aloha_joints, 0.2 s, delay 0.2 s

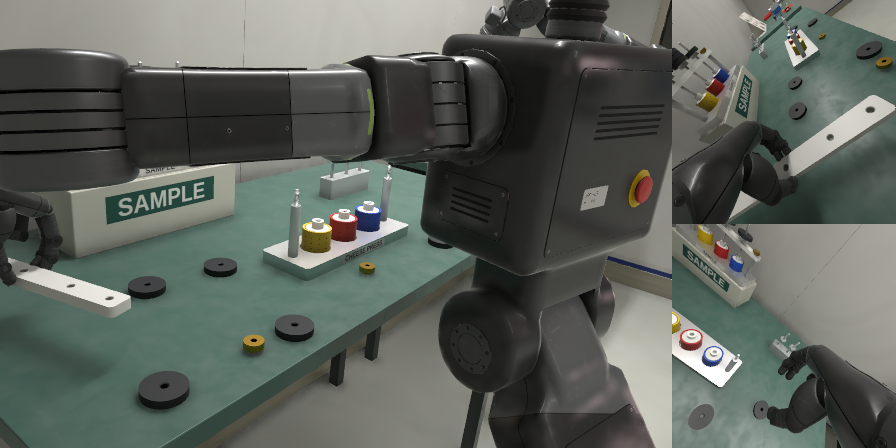R joints 104 73 -75 126 87 -79 36, 392 -253 1133, 1 -1 -100, 94 33 0, 48, tips 15 15 125, 24 78 126, 6 79 125, -10 40 66, -22 40 59. L joints 73 90 -83 76 131 -73 -86, 355 549 936, 0 0 -100, -48 88 0, 28, tips 15 -24 124, 24 -67 125, 6 -67 125, -10 -43 56, -22 -42 51. Torso joints 312. Base. Camera -389 634 1272, 74 -58 -35, -59 -80 9
[1.282, 1.576, -1.455, 1.322, 2.280, -1.269, -1.493, 0.29, 0.015, -0.024, 0.124, 0.024, -0.067, 0.125, 0.006, -0.067, 0.125, -0.010, -0.043, 0.056, -0.022, -0.042, 0.051, 1.811, 1.272, -1.302, 2.206, 1.523, -1.386, 0.628, 0.50, 0.015, 0.015, 0.125, 0.024, 0.078, 0.126, 0.006, 0.079, 0.125, -0.010, 0.040, 0.066, -0.022, 0.040, 0.059, 0.312, 0.000, 0.000, 0.000]

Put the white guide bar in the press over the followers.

[1.288, 1.582, -1.447, 1.329, 2.275, -1.273, -1.476, 0.14, 0.018, -0.053, 0.114, 0.022, -0.052, 0.121, 0.006, -0.053, 0.120, -0.010, -0.043, 0.056, -0.021, -0.041, 0.051, 1.811, 1.273, -1.302, 2.206, 1.523, -1.386, 0.628, 0.51, 0.015, 0.015, 0.125, 0.024, 0.079, 0.126, 0.006, 0.079, 0.125, -0.010, 0.040, 0.065, -0.021, 0.039, 0.059, 0.312, 0.000, 0.000, 0.000]
